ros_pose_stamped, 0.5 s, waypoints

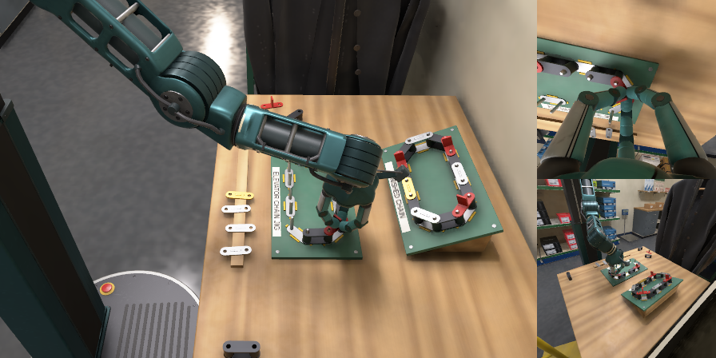R 567 -105 60, -4 6 -100, -37 -93 -4, 1, tips 0 -9 152, 7 4 152, -8 4 152. Base. Camera 398 -681 752, 4 71 -70, 100 -5 1
pose: {position: {x: 0.5674, y: -0.1048, z: 0.0604}, orientation: {x: -0.981, y: 0.190, z: 0.027, w: 0.024}}
gripper: {position: 0.0009}
thumb: {thumb_x: 0.0000, thumb_y: -0.0093, thumb_z: 0.1519}
index: {index_x: 0.0071, index_y: 0.0041, index_z: 0.1525}
middle: {middle_x: -0.0076, middle_y: 0.0044, middle_z: 0.1521}
base: {forward: 0.0000, left: 0.0000, turn_left: 0.000}

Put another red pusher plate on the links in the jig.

pose: {position: {x: 0.5672, y: -0.1047, z: 0.0607}, orientation: {x: -0.981, y: 0.190, z: 0.027, w: 0.024}}
gripper: {position: 0.0117}
thumb: {thumb_x: 0.0000, thumb_y: -0.0143, thumb_z: 0.1524}
index: {index_x: 0.0108, index_y: 0.0063, index_z: 0.1526}
middle: {middle_x: -0.0117, middle_y: 0.0068, middle_z: 0.1525}
base: {forward: 0.0001, left: 0.0000, turn_left: 0.000}
